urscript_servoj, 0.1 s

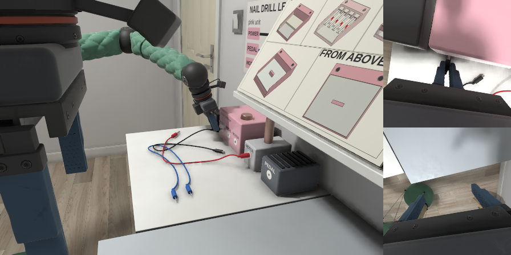R joints -66 82 94 116 100 -116 20, 475 -665 279, 0 0 -100, 0 -100 0, 110. L joints 98 26 -103 99 -106 73 -103, 843 -5 52, 37 0 -93, 1 -100 0, 11. Torso joints 509. Base. Camera 531 -870 411, 23 90 -37, 97 -25 -1
servoj([-1.1521, 1.4352, 1.6419, 2.0267, 1.7411, -2.0193, 0.3573]) # right
rq_move(0) # right
servoj([1.7109, 0.4621, -1.8029, 1.7300, -1.8493, 1.2787, -1.7986]) # left
rq_move(230) # left
set_torso([0.509])
set_base([0.000, 0.000, 0.0000])

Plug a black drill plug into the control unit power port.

servoj([1.7095, 0.4579, -1.8016, 1.7150, -1.8470, 1.2761, -1.8088]) # left
rq_move(254) # left
set_base([0.000, 0.000, -0.0003])
